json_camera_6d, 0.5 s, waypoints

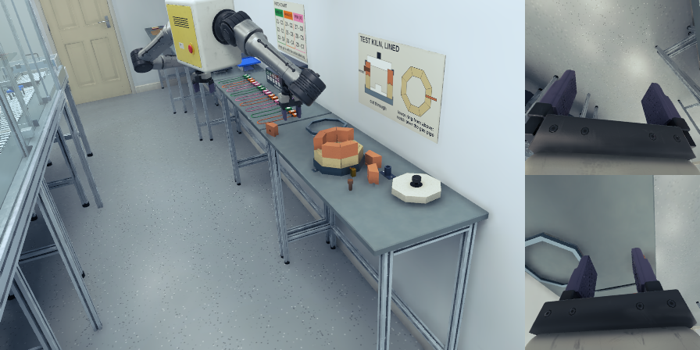R 128 -261 1828, 12 87 48, -97 20 -12, 52. L -336 -493 2413, 11 87 48, 88 14 -46, 94. Base. Camera 1636, -12 -87 -48
{"right": {"position": [0.128, -0.261, 1.828], "rotation": [0.203, 0.452, -0.868, -0.972, 0.198, -0.125], "gripper": 0.052}, "left": {"position": [-0.336, -0.493, 2.413], "rotation": [0.462, -0.471, 0.752, 0.880, 0.136, -0.455], "gripper": 0.094}, "base": [0.000, 0.000, 0.000]}

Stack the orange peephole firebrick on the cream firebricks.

{"right": {"position": [0.047, -0.270, 1.943], "rotation": [0.505, 0.362, -0.783, -0.855, 0.333, -0.397], "gripper": 0.045}, "left": {"position": [-0.337, -0.493, 2.413], "rotation": [0.462, -0.471, 0.752, 0.880, 0.135, -0.456], "gripper": 0.094}, "base": [0.000, 0.000, 0.000]}
